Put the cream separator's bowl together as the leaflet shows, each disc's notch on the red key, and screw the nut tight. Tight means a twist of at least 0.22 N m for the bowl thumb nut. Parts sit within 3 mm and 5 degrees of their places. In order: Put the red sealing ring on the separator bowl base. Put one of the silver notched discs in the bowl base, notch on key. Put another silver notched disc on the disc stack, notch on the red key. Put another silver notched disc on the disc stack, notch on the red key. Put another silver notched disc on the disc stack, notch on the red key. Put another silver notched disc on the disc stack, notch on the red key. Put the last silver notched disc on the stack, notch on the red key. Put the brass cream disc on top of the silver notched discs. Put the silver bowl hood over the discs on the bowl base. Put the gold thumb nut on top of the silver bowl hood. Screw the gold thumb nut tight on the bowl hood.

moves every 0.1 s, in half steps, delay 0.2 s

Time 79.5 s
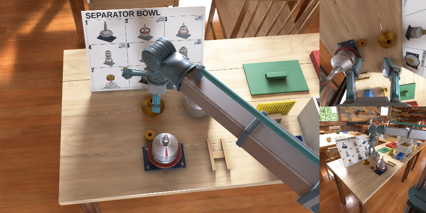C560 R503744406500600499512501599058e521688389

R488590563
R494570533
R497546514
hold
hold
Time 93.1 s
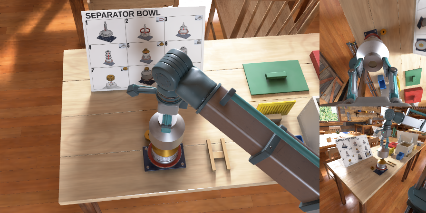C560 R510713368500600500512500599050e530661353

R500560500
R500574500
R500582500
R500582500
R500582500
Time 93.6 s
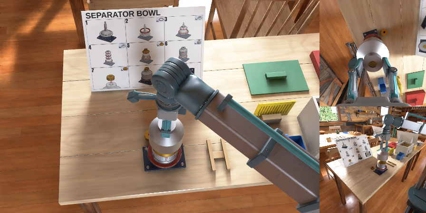C560 R510722368500600500512500599050e530667353

R500580500
R500570498
R500558498
R500544498
R500532500
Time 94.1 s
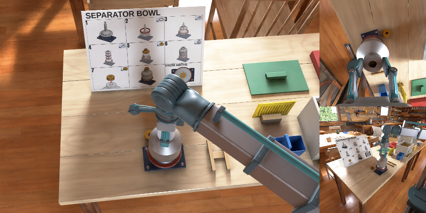C560 R510738368500600500512500599050e530681353

R500520500
hold
hold
hold
R502500500500500500515
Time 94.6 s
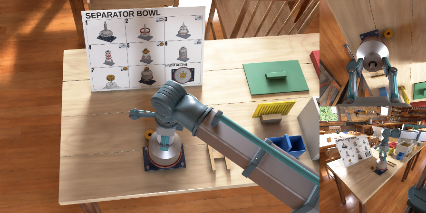C560 R510743368500600500512500599050e530687353

R502500500500500500509
hold
hold
R500500500500498500500
R498490500500488500500
R498476500498470500500
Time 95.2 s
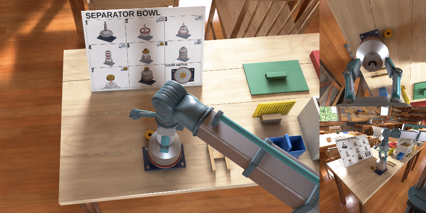C560 R511743368500600500512500599065e531687353

R498448500498440500500
R498424500496408499500
R492406499496380499500
R484400497494362501500
R469406494494352501500
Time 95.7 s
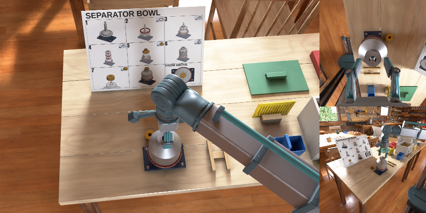C560 R510735368500600499479501598059e530682354

R455418492491348502500
R433438489491346504500
R417458488491346504500
R409476495491346506500
R414488504490346508500
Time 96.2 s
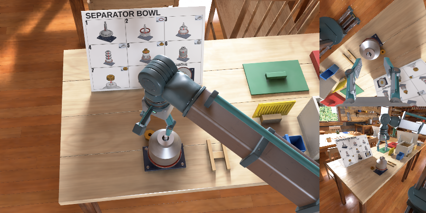C560 R502719367502600495407503535059e523667355

R436496525490346510500
R463500546490346510500
R495502568490346512500
R519506583488348512500
R533520586487348514500
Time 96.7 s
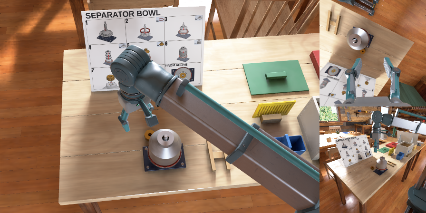C560 R489717370504600491422497438059e508664360

R538538580487348516500
R532560567486346518500
R527580554488346518500
R519600538488346520500
R516616525488348520500
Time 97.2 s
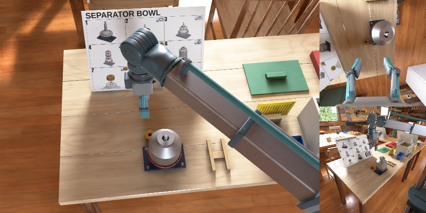C560 R495723385505599487513486402059e511668376

R509628516486348522500
R505636507486350522500
R502636502486356522500
R500630500488368522500
R500610500488388520500
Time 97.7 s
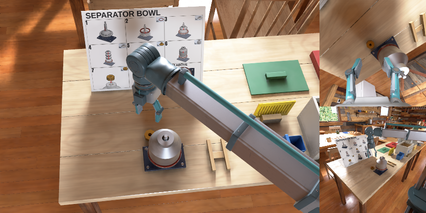C560 R497746390507598483592487462059e512688383

R500590500491408517500
R500566500493432513500
R502544500494454509500
R500524500497474506500
hold
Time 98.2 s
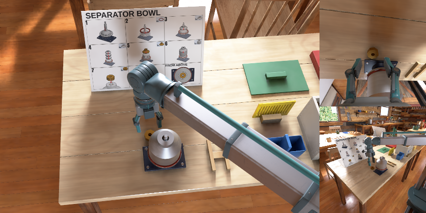C560 R497766389507598481596498529059e512707384

R500504500
hold
hold
R500510498500500500495
R501522496500502500500
R503536494
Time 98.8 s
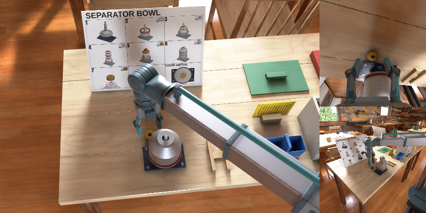C560 R497768390507598480593500536059e512710384

R503544493500504500500
R503542493
R501532494
R501520496500502500500
hold
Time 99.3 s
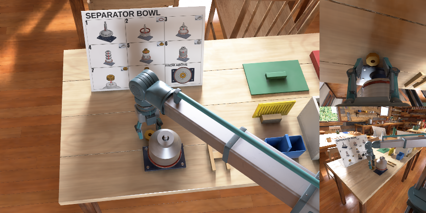C560 R498775388507598480594500535054e512715383

hold
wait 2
R500500500500500500460
R500500500500500500460
R500500500500500500460
R500500500500500500460
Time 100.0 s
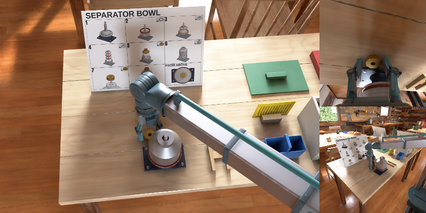C560 R498776388507598480594500534054e513717383

R500500500500500500460
R500500500500500500490
R500500500500500500490
R500500500500500500490
R500490500
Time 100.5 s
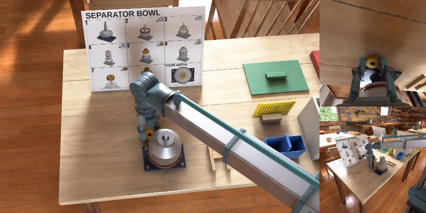C560 R498776388507598480594500534037e513717383

R500476500500498500500
R500442500500494500500
R502404500500490500500
R502366500500488500500
R502340498500484500500
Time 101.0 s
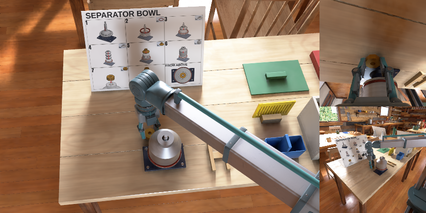C560 R498770388507598480593500536036e513711383

R503334494500484500500
R506342491500484498500
R509364485500486498500
R512394480500486498500
R521428463500488500500
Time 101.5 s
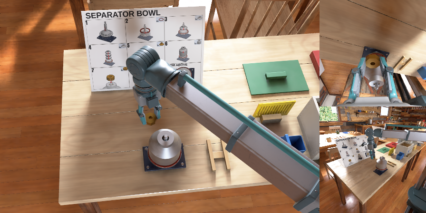C560 R498742387509598482589500545036e512690382

R536460440500488500500
R547482421498490500500
R555496415500490500500
R549504426500492500500
R535508443500494500500
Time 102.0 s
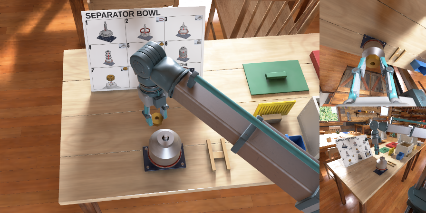C560 R504730378511598482586500552036e516677374

R521508465
R510506481498498500500
hold
hold
R500500500
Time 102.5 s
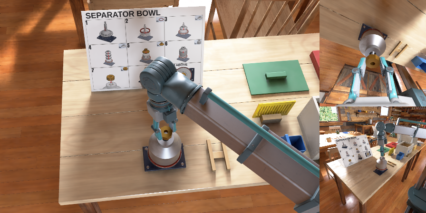C560 R510732369511598483584500555036e523678363

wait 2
R500502502
R500506502
R500510502
R498512502
R498512502
R500510502
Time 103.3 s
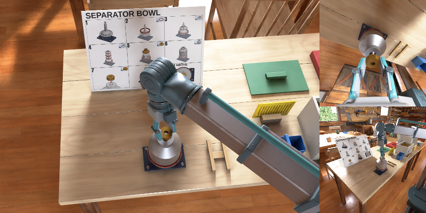C560 R510733369511598482584500555036e523679363

R500510500
R500512500
R500500500
hold
hold
hold
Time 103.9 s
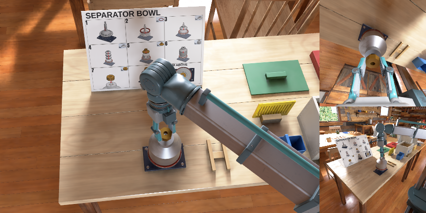C560 R510734369511598482584500555036e523680364

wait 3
R500498498
hold
R502500498
R502504498
R500508500
R500510500
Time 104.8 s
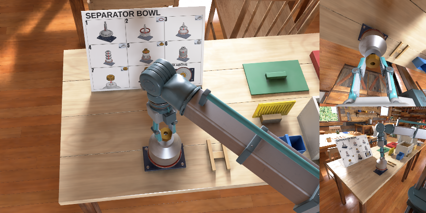C560 R510734369511598482584500555036e523680363

R500510500
R500510500
R500510500
R500508500
hold
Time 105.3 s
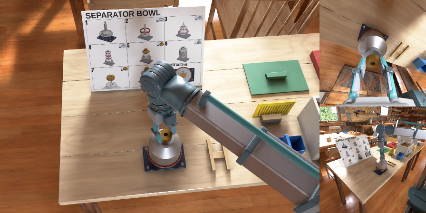C560 R510736369512598482584500555036e523682363

hold
R500500500
hold
hold
hold
R500500500500500500514
R500500500500500500510
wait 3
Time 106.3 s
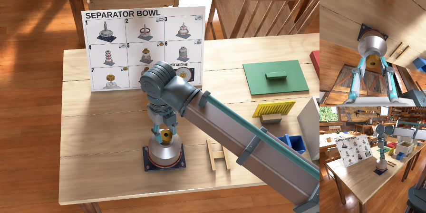C560 R510736369512598482584500555041e523682363

R500504500506500503500
R500506500513500508500
R500506498520500512500
R501504496525500517500
R501502496525500517500
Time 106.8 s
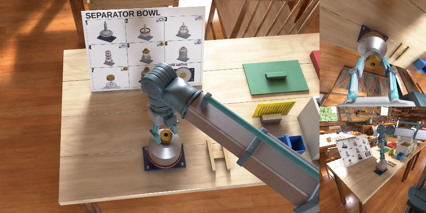C560 R510737368509599487584500555047e525682361

R502502498522500514500
hold
R500500500
hold
hold
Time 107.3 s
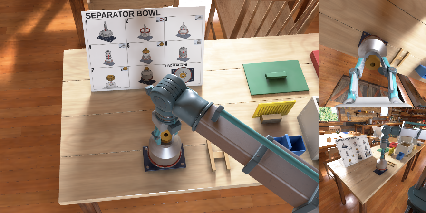C560 R510737368501600499584500555047e530682354

hold
R500500500500500500460
R500500500500500500460
R500500500500500500460
hold
R500500500500500500463
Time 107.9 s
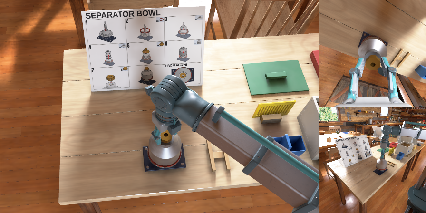C560 R510737368500600500584500555042e530682353

hold
R500500498500502500500
R500500498500524500500
R500500498500552500500
R500500498500590500500
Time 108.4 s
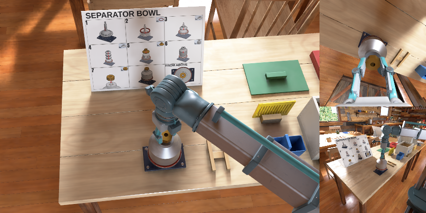C560 R510737368500600500584500554036e530682353

R500500498500618500500
R498500498500638500500
R498500498502646500500
R498500498502650500500
R498500500502652500500
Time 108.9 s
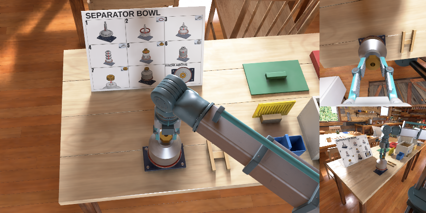C560 R510737368500600500600500492036e530682353

R496500499502652500500
R496500499502652500500
R496500499502652500500
R496500499502652500500
R496500501502652500500
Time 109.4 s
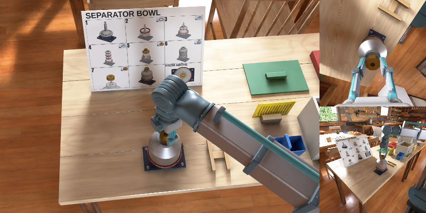C560 R511737368500600500546500411036e530682353

R496500501502652500500
R496500501502652500500
R496500501502652500500
R495500503502652500500
R495500503502652500500
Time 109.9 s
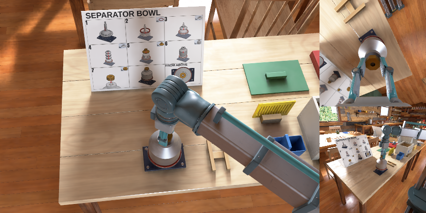C560 R511737368500600500450500414036e531682353

R495500503502652500500
R495500503502652500500
R497500504500652500500
R497500504500652500500
R497500504500652500500
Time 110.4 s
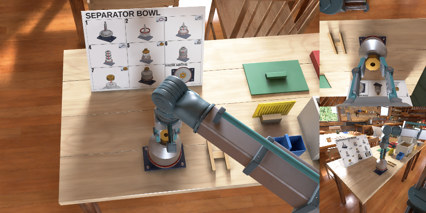C560 R510737367500600500400500497036e531682353

R499500504500652498500
R499500504500652498500
R499500504500652500500
R499500504500652500500
R500500502500650500500
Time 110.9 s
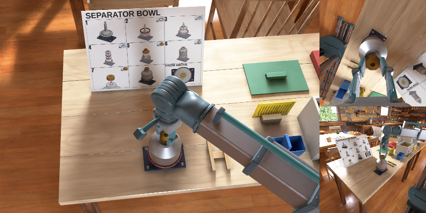C560 R510737368500600500444500583036e530682353

R502500502500636500500
R502500502500614500500
R502500500500578500500
hold
R500500500
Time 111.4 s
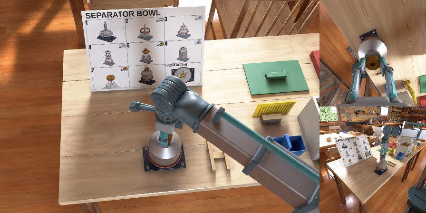C560 R510738368500600500531500595036e530682353

hold
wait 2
R500500500500502500514
R500500500500502500510
hold
hold
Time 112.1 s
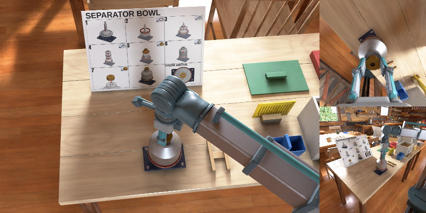C560 R510738368500600500543500590036e530682353

hold
hold
R500500500500496500500
R500500500500470500500
R500500500500436500500
R500500500500396500500
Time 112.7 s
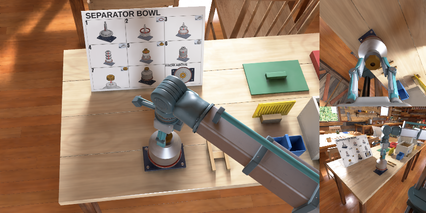C560 R510738368500600500544500590047e530682353

R500500500500368500500
R500500500500348500500
R500500500500340498500
R500500500500336498500
R500500500500334498500
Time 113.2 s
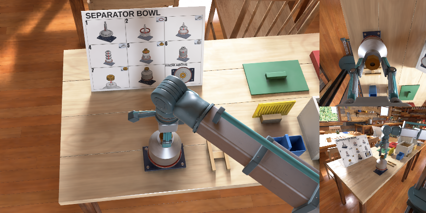C560 R510738368500600500480500598047e530682353

R500500500500334500500
R500500500500334500500
R500500500500334500500
R500500500500334500500
R500500500500334500500
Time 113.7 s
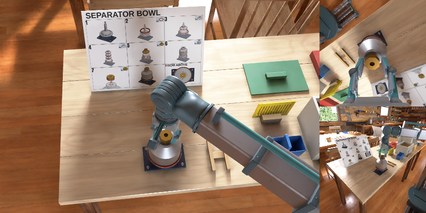C560 R510738368500600500404500526047e530682353

R500500500500334498500
R500500500500334498500
R500500500500334498500
R500500500500334500500
R500500500500334500500
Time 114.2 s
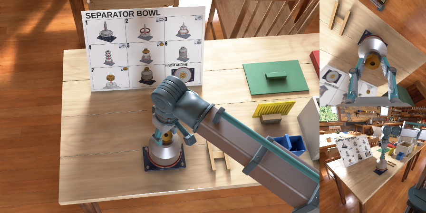C560 R510738368500600501434500425047e530682353

R500500500500334500500
R500500500500334500500
R500500500500334498500
R500500500500334498500
R500500500500334498500
